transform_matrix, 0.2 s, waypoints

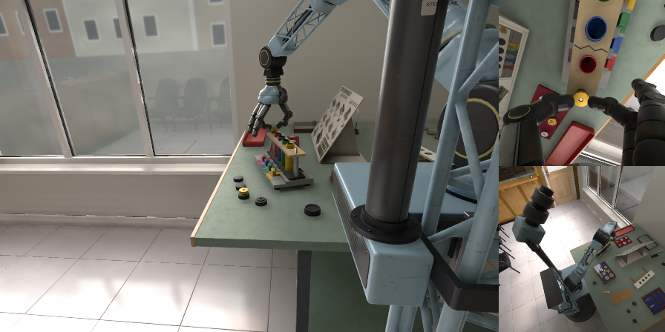R 743 386 144, 0 0 -100, -44 90 0, 20, tips 0 -24 158, 30 96 176, 0 20 160, -30 96 176. Base. Camera -404 337 441, 92 13 -38, 12 -99 -5
matrix: -0.898 -0.441 -0.001 0.743 -0.441 0.898 0.004 0.386 -0.001 0.004 -1.000 0.144; gripper: 0.020; thumb: 0.000 -0.024 0.158; index: 0.030 0.096 0.176; middle: 0.000 0.020 0.160; ring: -0.030 0.096 0.176
base: 0.000 0.000 0.000

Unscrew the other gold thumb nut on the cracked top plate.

matrix: -0.654 -0.756 -0.002 0.742 -0.756 0.654 0.003 0.386 -0.001 0.004 -1.000 0.143; gripper: 0.006; thumb: 0.000 -0.018 0.155; middle: 0.000 0.009 0.156
